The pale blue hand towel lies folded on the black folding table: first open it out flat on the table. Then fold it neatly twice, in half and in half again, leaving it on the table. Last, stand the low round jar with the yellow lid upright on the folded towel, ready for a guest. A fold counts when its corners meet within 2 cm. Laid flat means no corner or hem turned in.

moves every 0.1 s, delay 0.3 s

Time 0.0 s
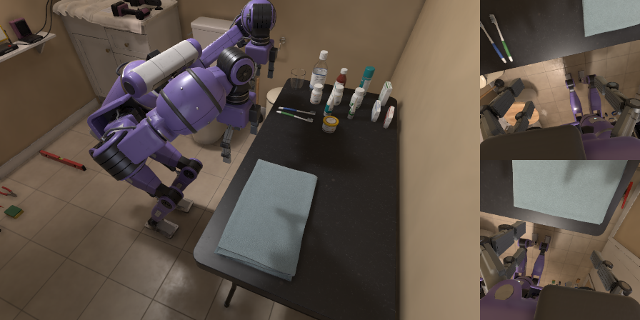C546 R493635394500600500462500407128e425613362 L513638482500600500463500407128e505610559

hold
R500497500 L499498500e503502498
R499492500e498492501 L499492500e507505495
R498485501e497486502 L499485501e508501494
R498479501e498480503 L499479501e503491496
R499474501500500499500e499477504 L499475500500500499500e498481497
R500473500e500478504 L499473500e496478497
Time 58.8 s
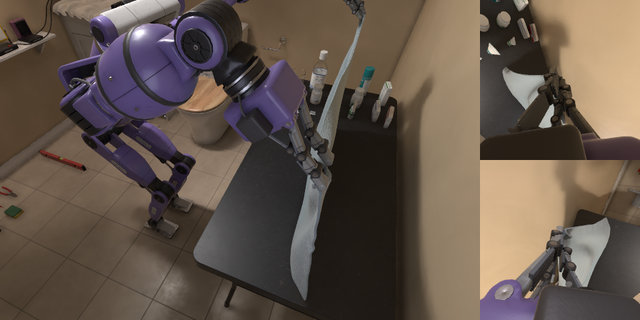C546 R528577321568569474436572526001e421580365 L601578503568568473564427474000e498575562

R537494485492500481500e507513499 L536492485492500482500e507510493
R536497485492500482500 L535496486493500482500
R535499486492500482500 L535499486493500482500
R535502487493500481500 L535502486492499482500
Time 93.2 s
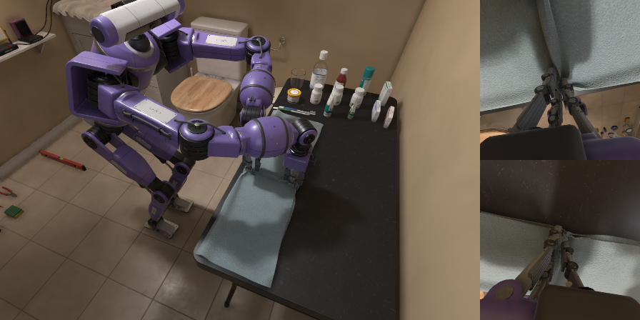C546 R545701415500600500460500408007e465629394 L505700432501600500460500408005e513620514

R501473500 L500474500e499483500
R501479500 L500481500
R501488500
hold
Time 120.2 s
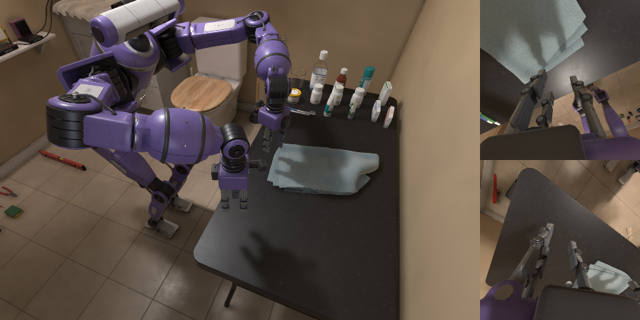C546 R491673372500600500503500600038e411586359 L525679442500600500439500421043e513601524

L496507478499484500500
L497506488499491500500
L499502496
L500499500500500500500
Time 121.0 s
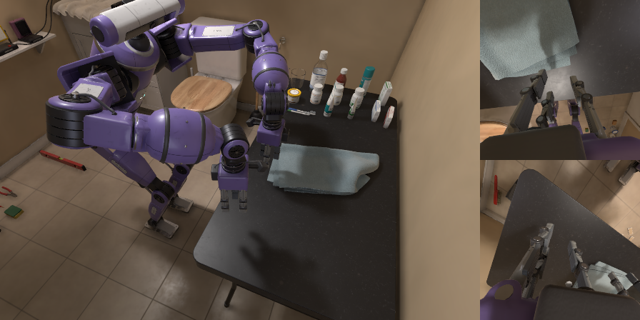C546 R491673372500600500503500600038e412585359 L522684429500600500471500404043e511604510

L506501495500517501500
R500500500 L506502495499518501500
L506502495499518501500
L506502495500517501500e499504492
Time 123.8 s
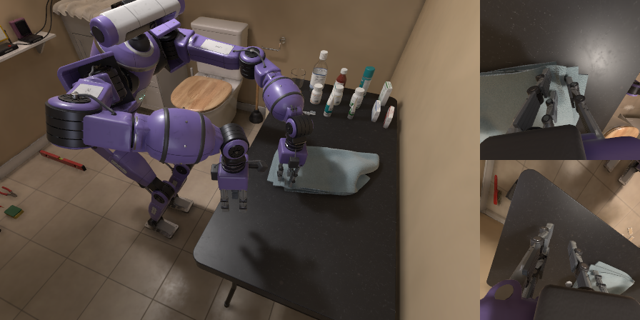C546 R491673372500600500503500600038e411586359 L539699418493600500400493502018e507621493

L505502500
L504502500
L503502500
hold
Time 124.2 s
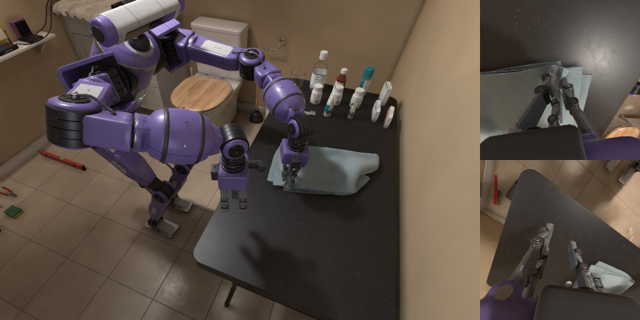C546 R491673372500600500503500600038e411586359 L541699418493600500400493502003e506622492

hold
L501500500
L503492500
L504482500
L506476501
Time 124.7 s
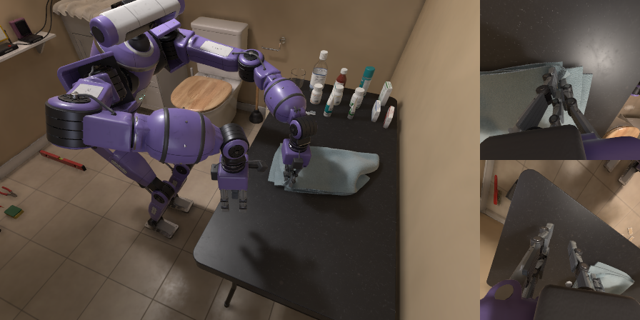C546 R491673372500600500503500600038e411586359 L542699418493600500400493502002e506623491

L507475503499499499500
L510476509498495496500e507480520
L513478515497492494500
L514482518495491492500
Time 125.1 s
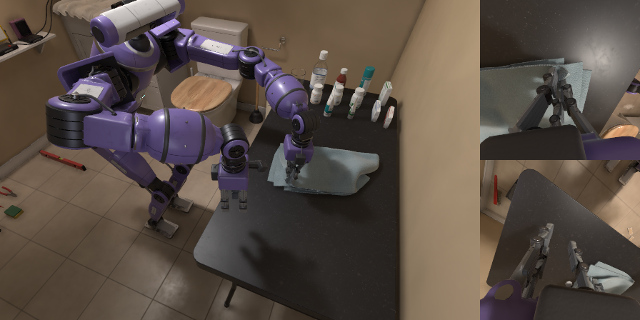C546 R491673372500600500503500600038e411586359 L543693419493600500400493502001e506620491

L512488518495491492500
L507494511497494495500
L503498503
hold
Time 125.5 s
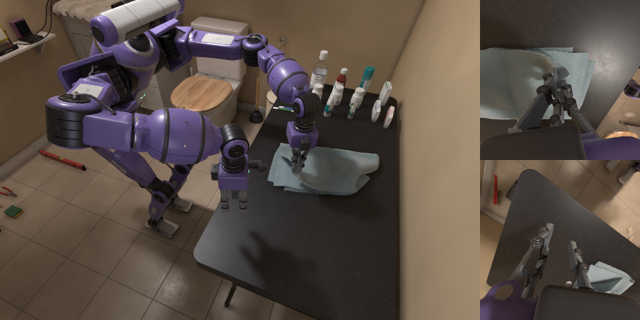C546 R491673372500600500503500600038e411586359 L549683424503600495400503491001e510612503

hold
L500500502500493501500
L502500503500486501500
L504501505500484500500
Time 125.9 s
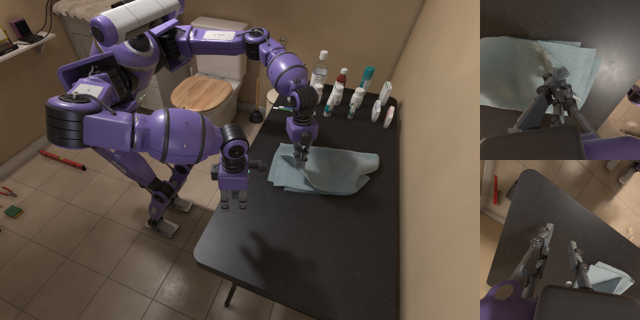C546 R491673372500600500503500600038e411586359 L551682427508599492401507486001e512610508

L505503507500484500500e500497504
L508505510499485501500e501498505
L512505512499485501500
L516510517500488500500
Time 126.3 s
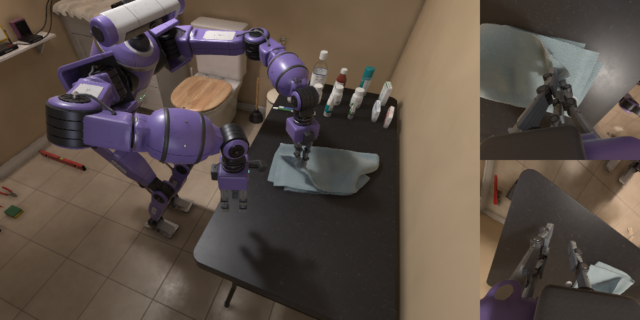C546 R491673372500600500503500600038e411586359 L551682428508599494405506470001e512610509

L518514519500493500500
L516516516500497500500
L513516511500499500500
L511516509
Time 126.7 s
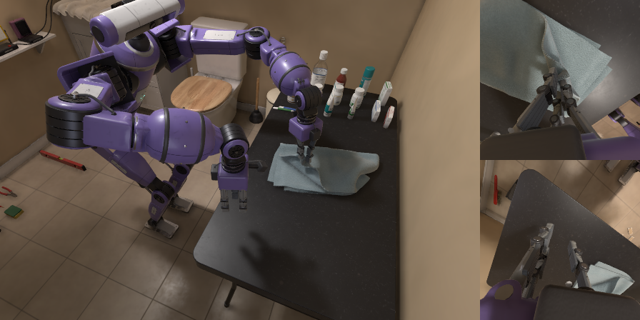C546 R491673372500600500503500600038e411586359 L556685434509599495414505450000e512610511

L510515508500500500518
L509507507
L508500506500500500535
L509496505
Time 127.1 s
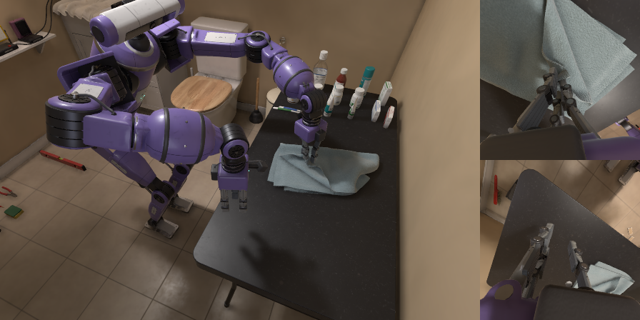C546 R491673372500600500503500600038e411586359 L563692440508600495415505447000e513615513

L508496505500500499540
L508495505500500499540
L507490505500500500517
L502475503e500484503
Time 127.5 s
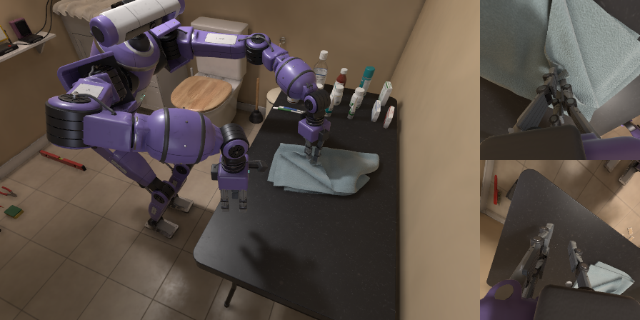C546 R491673372500600500503500600038e411586359 L567693443508600495415504447006e513617513

L495463501500499500500
L484473494500493501500
L473493485500487503500
L471505480500484504500
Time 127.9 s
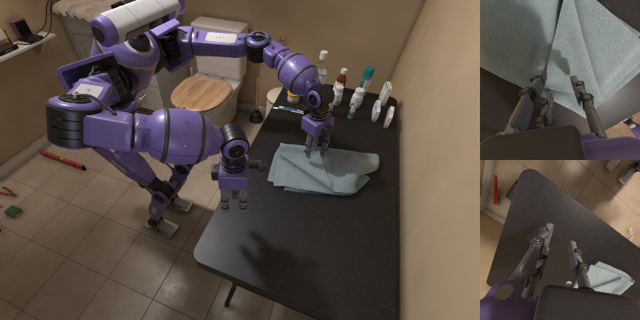C546 R491673372500600500503500600038e411586359 L569688445509599495415504447045e513614514

L474505479499483503500
L475504479499484503500e497497489
L475505478499484504500
L476506478499484504500
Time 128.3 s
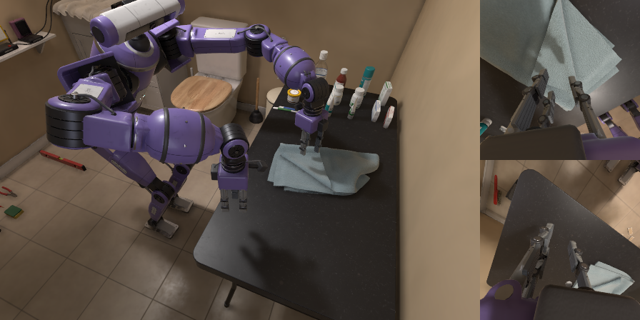C546 R491673372500600500503500600038e411586359 L560681439506600496425502434038e513609514

L476508478499484504500
L477507478499484503500
L476507479499484503500
L476507478499484503500
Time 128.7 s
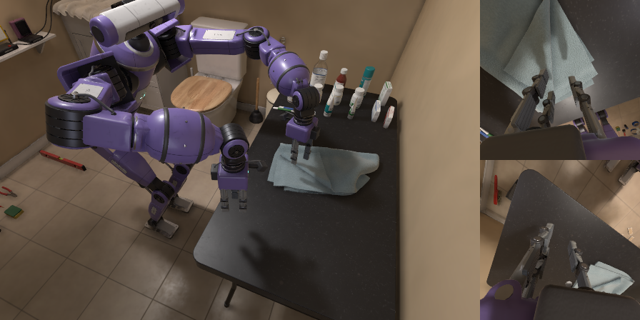C546 R491673372500600500503500600038e411586359 L548684430503600495445498417038e512609508

L479508480499485503500e496502485
L487505488500491502500
L496501496500497501500
hold
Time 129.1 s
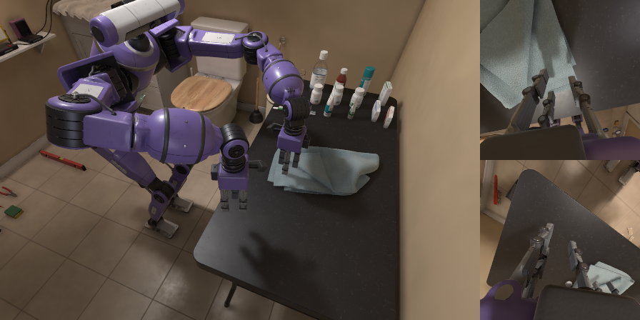C546 R491673372500600500503500600038e411586359 L538687420499600494467494406038e510612502

hold
L501517497499497500500
L501532493499495499500
L500528495
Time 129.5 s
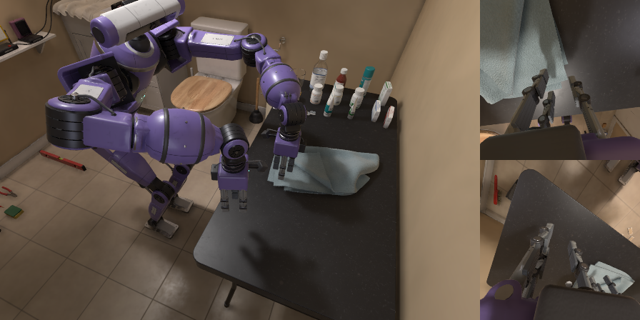C546 R491673372500600500503500600038e411586359 L535688417498600494476494403038e509612499

L501513498
L500507500
L499507500500500500492
L500505502
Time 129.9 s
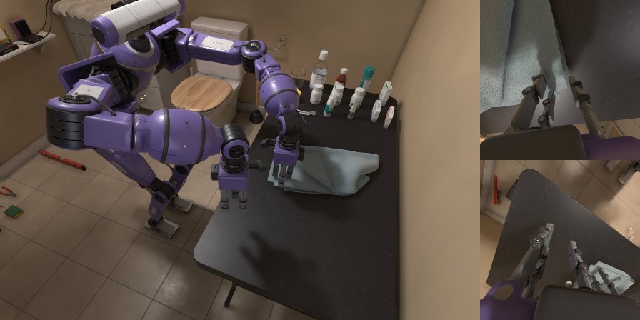C546 R491673372500600500503500600038e411586359 L535698415499600493480493402038e509617497

L500503504500500500485
L501502505
L501502505500499501478
L501502504
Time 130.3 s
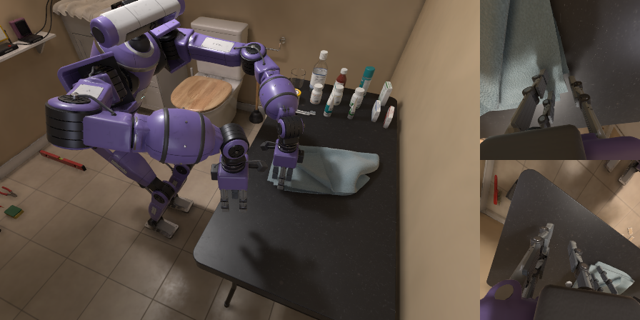C546 R491673372500600500503500600038e411586359 L535700415499600493480493402038e508619497

L501502504500500500493
L501502504e501498503
L501502504e501498502
L501502505500500500495e501498505
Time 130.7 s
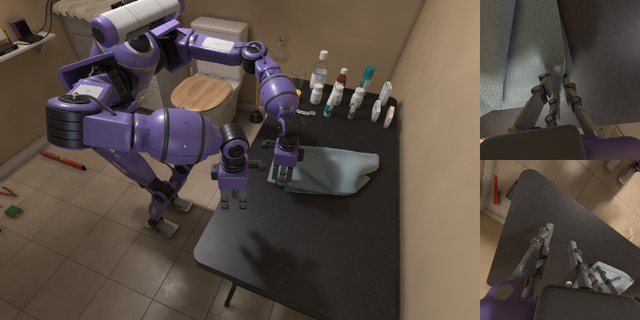C546 R491673372500600500503500600038e411586359 L535700417499600493481493402015e509619498

L500503505
L501502503
hold
L500501500
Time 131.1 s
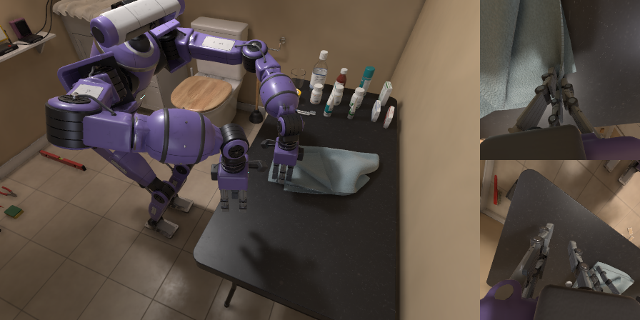C546 R491673372500600500503500600038e411586359 L536701419499600493481493402000e510618500

L500500500
L501492502
L503483504
L504477505500501501500
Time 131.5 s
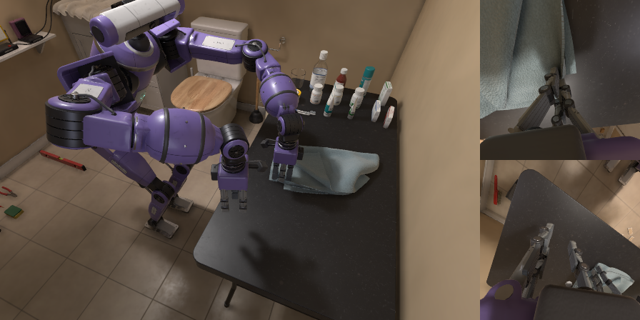C546 R491673372500600500503500600038e411586359 L536701419499600493481493402000e510618501

L504476507500502501500
L506474510502505500500
L507474513503509499500
L507477514504511498500e500483506
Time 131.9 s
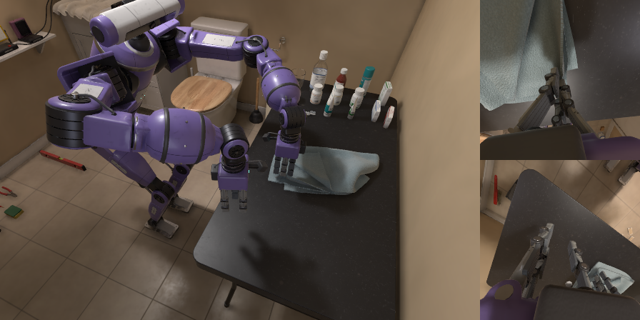C546 R491673372500600500503500600038e411586359 L537693421499600493480493402000e511615503

L506482513505512499500
L503490508503508500500
L501497503501502500500
hold
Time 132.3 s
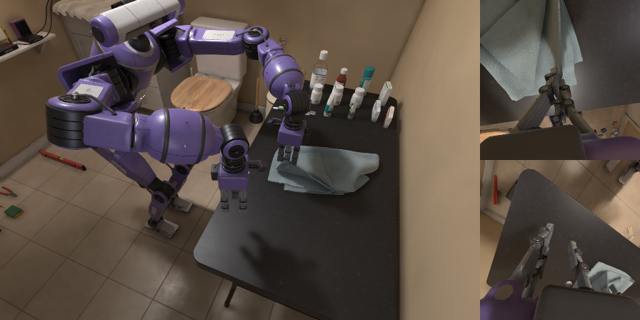C546 R491673372500600500503500600038e411586359 L540683427500600498466498406000e511608506

hold
hold
L491510483500493500500
L482519467501487500500
L479525465501489500500
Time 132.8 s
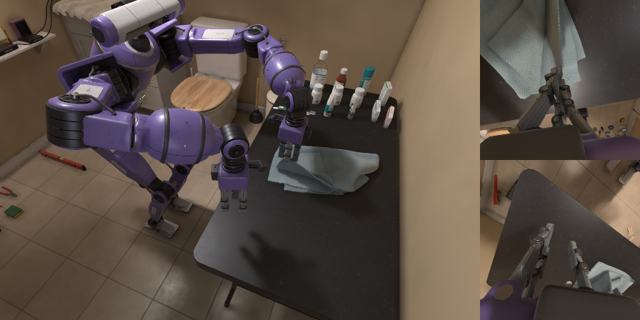C546 R491673372500600500503500600038e411586359 L540681428500600500462500407000e511607507

L482525471500494499500e490512474
L487523481500497499500
L490520487
L492520490499500500500
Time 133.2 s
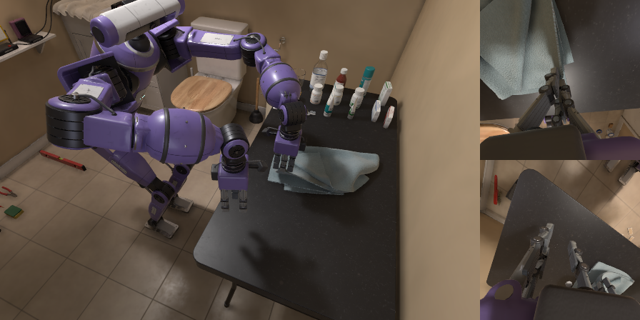C546 R491673372500600500503500600038e412586359 L534688418499600501475501403000e508612496

L493518491499500500516
L495509491
L496500491500500500532
L497496491
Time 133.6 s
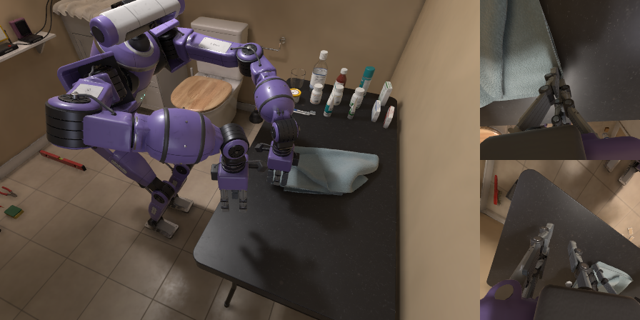C546 R491673372500600500503500600038e411586359 L530698411500600501478501403000e505617489

L498496492500501500540
L499495492500501500525
L499494494
L504490501499498500500
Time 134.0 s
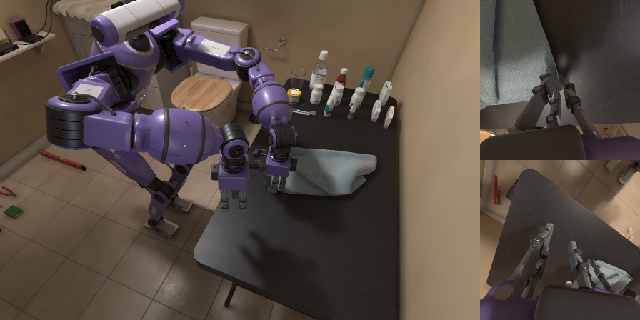C546 R491673372500600500503500600038e411586359 L528700407500600501478501402021e503619485

L510485509499497500500
L513483513500496500500e506486511
L511484512
L506490507500498500500
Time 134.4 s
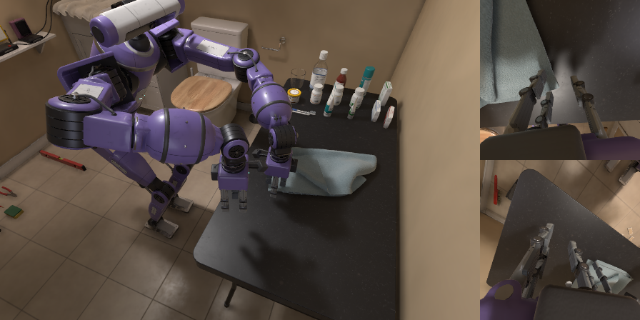C546 R491673372500600500503500600038e411586359 L528697405500600500478500402046e502618483

L502497503500499500500
hold
hold
L498511500507497499496
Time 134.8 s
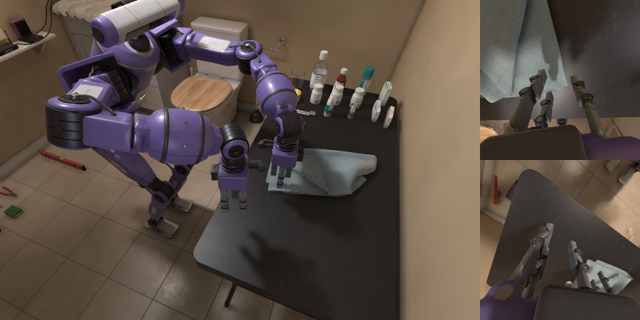C546 R491673372500600500503500600038e411586359 L532690410500600500483500402046e504613488

L495522501512495498500
L494523500509497499500
L498518501
L500514501501499499500
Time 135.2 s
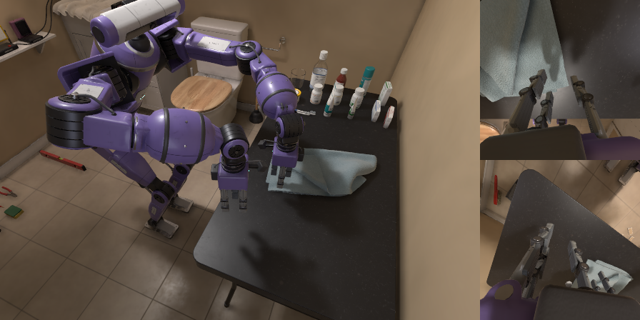C546 R491673372500600500503500600038e411586359 L532692410501600504484504401046e503614485

L500510500500500499493
L499505501500500500500
L499502503500500500492
L500502504
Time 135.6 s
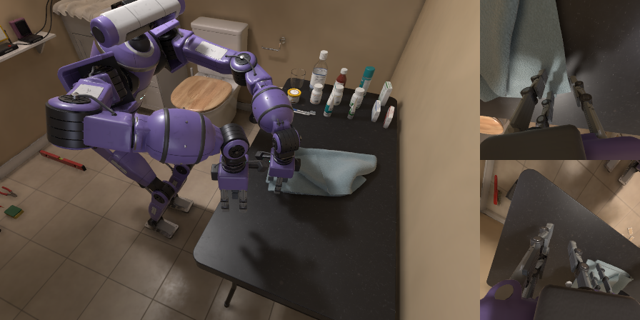C546 R491673372500600500503500600038e411586359 L531700410501599513488513402042e499620479

L501502504500500501492
L500502504
L500502504499500501492
L500502504
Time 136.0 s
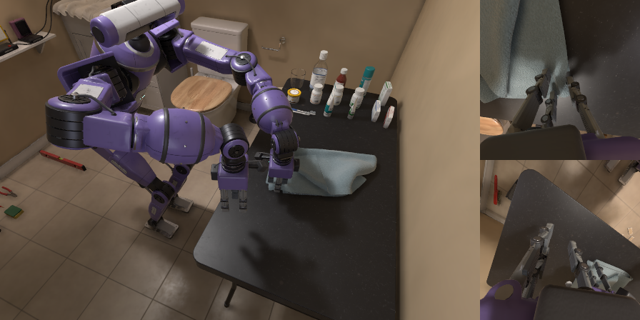C546 R491673372500600500503500600038e411586359 L531701411502599513488513402028e500620480

L500502504500500501493
L500502504
L500503504
L500503505
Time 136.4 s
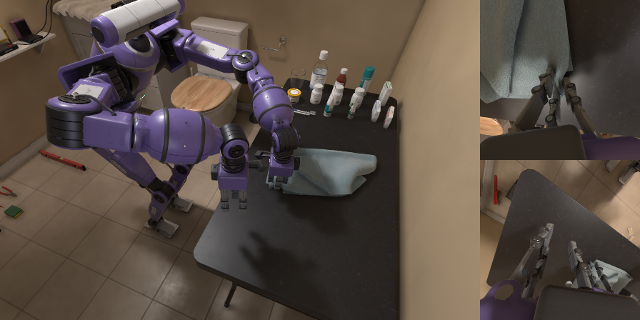C546 R491673372500600500503500600038e411586359 L531701413502599512488512402014e501620482

L500502505
hold
hold
hold
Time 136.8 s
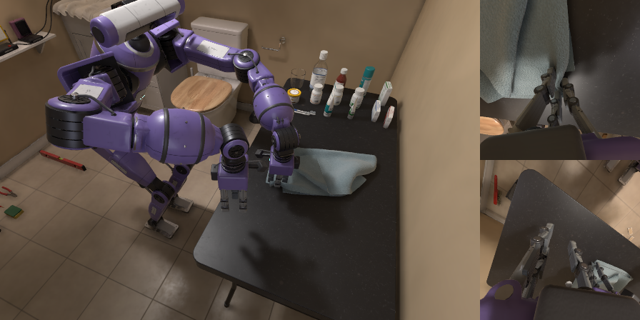C546 R491673372500600500503500600038e411586359 L531701415502599512488513402008e502619484

L501501501
L502492502
L504481504e502485505
L507474507498502500500
L509471509496504501500
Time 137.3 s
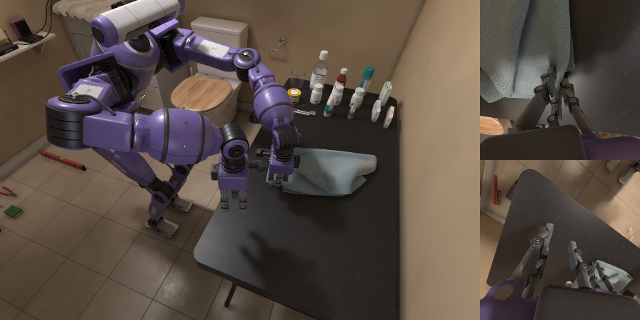C546 R491673372500600500503500600038e411586359 L532701415501599513488513402008e503619484

L512472512493507502500
L513476513491510502500
L508486509494507501500
L502496503498502501495
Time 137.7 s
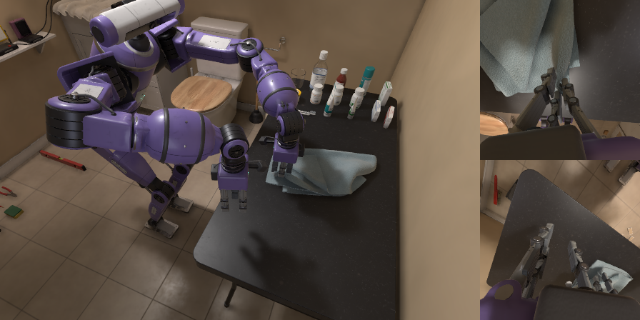C546 R491673372500600500503500600038e411586359 L535689419501600508483508402007e505612490

hold
L500501499
hold
hold
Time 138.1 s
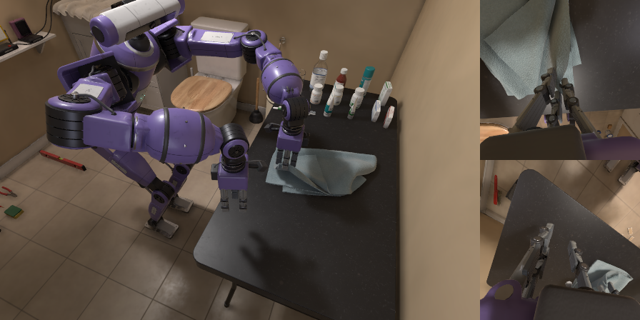C546 R491673372500600500503500600038e411586359 L538684422500600500475500403007e509609500

L500500500
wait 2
R502500502500500500504 L511488511499507500500
R505500505 L521476522499515500500
R509500509 L525471527499517500500e505485519
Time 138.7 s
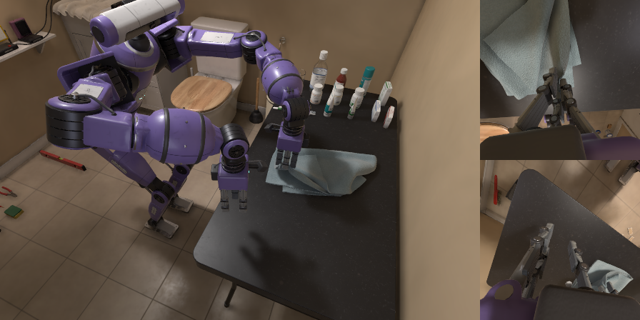C546 R491673372500600500503500600038e411586359 L538684422500600501475501403001e509609499

R511500512 L524474527500517500500e503486518
R513501514 L524474527500518500500e503488517
R516501517500501500500 L523475527500518500500
R521504523500504500500 L522477528500517499500
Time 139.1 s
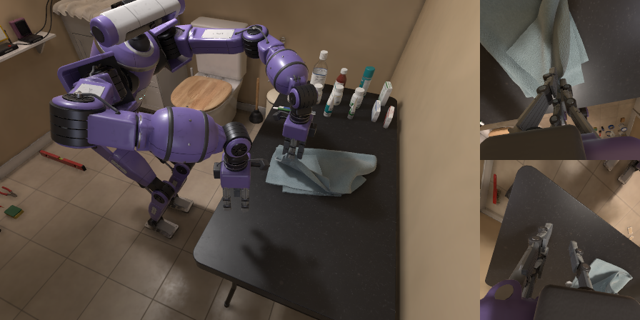C546 R493673374500600500503500600042e414586360 L545676429500600499459500409000e511605506

R526507528500506500500e531497515 L522477527500516497500
R527510531500506500500e534498518 L520480526500516497500
R527510533500507500500e534501519 L517483524500515497500
R526512534500507500500e533504520 L515486522500513498500
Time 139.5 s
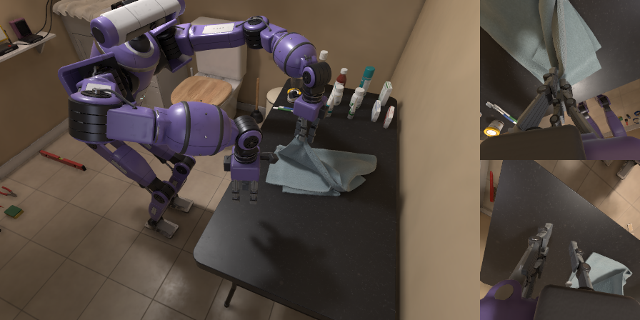C546 R501673382500600500506500600042e423585363 L555665441501600499436500423000e512601514

R526514534500506499500e530505520 L514488519500512498500
R524516533500506499500e531507522 L512491517500511498500
R523516534500506499500 L510491514500510499500
R521518534500505499500 L509494513501509499500
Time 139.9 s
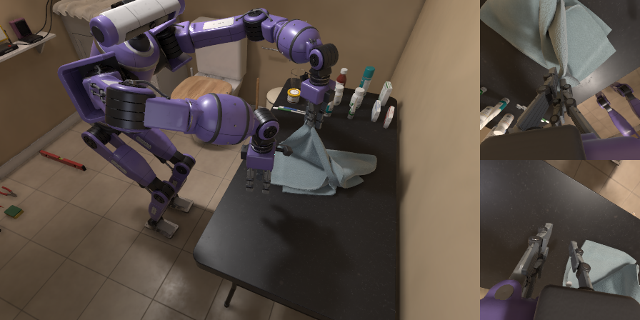C546 R513678397499600500517500599042e438586372 L563657452504600498420502440000e512597522

R519518531500504500500 L507496510501507499500
R512512519500503500500 L504498506500504499500
R504504506
hold
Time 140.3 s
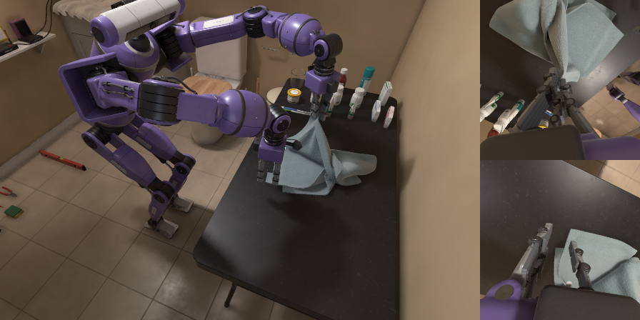C546 R523686412500600500525500597042e452590383 L568653459506600497412504453000e512596527

hold
hold
hold
R502517505501497499500
